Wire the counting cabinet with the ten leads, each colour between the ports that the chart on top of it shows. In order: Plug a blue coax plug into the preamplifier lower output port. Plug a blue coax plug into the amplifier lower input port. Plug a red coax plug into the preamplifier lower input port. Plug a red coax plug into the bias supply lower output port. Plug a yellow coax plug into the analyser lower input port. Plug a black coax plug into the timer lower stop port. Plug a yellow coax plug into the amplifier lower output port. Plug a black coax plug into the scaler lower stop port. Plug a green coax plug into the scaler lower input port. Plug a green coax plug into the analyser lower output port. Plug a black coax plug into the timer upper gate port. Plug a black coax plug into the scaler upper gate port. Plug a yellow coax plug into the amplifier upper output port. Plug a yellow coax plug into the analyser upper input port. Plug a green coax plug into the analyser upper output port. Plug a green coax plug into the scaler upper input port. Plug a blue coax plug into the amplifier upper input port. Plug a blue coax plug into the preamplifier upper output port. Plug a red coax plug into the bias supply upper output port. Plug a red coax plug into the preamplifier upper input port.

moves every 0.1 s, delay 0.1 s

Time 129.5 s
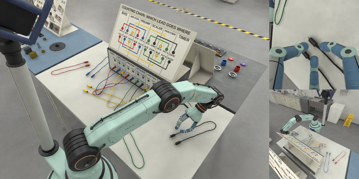C546 R563720386436571470564571531016t500483645i514508644m487508644e533638371

R495515495497500506500t500500501i500500501m500500501
R497513497497500504500t500496502i505503503m494503503
R498510498
R498508499
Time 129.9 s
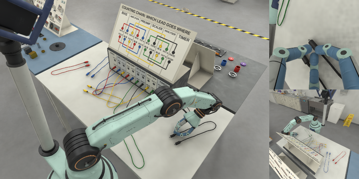C546 R561726384431565467558576528014t500483646i513507645m488507645e534645372

Ri503502501m497502501
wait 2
Ri484492492m516492492
Ri483491491m517491491
hold
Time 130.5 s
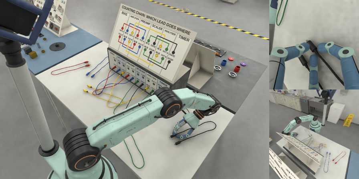C546 R560728384431565467558576528011t500481647i509505643m490505643e534645372

Ri490496495m510496495
Ri491499496m510499496
Ri491500496
hold
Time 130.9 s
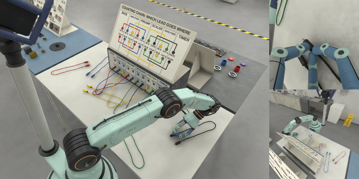C546 R560728384431565467558576528006t500481646i507501642m493501642e534645372

hold
Rm509499495
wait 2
Ri484494488m516494488
Ri482493486m518493486
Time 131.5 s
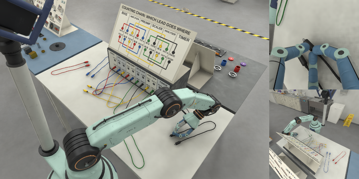C546 R560728384431565467558576528006t500481647i507501642m493501642e534645372

hold
Rm518496488
Ri482496488
Ri482497488
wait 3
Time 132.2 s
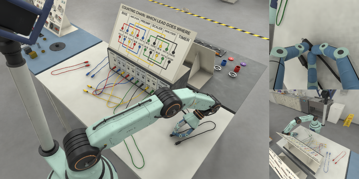C546 R560728384431565467558576528007t500480647i507499641m493499641e534645372

R500491500501500499500
R499480501501503497500
R495474506502511494500
R490474512502520491500
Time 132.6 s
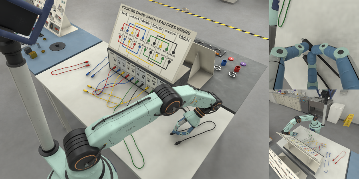C546 R559721385432568473564573525007t500480647i507499641m493499641e533636370

R487479516501527492500
R486486518501530495500
R485489520500532497500
R485490521500532498500
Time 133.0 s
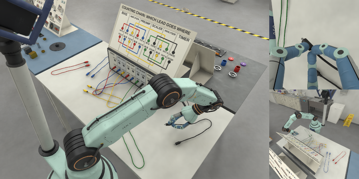C546 R553714394434575502575566495007t500480647i507499641m493499641e528619365

R485491521499533500500
R485492521499532501500
R485493521499531501500
R485493521499531502500
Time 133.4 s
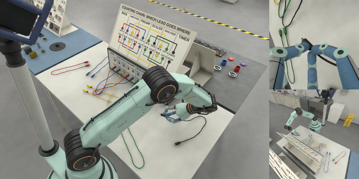C546 R547710404442575531563566460007t500480647i507499641m493499641e521607361

R486493521499532503500
R487493522498532503500
R487492521498531503500
R486492521498531504500
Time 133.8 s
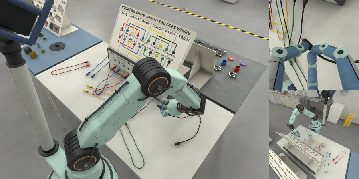C546 R542707414458574553535567434007t500480647i507499641m493498641e512597360

R486492520498531504500
R487492519498531504500
R488492518498531504500
R487491518498531505500
